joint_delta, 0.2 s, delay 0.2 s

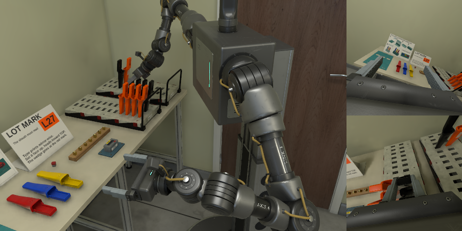R joints -18 111 -44 130 14 -53 -56, 378 -604 225, 62 -42 -66, -56 -83 0, 35. L joints -13 37 29 133 -45 -4 -111, 468 337 336, 84 -53 -7, -52 -84 16, 110. Torso joints 837. Base. Camera 419 1010 871, -14 -86 -49, -98 18 -4

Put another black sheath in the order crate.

R500500501501499499500514 B500500500
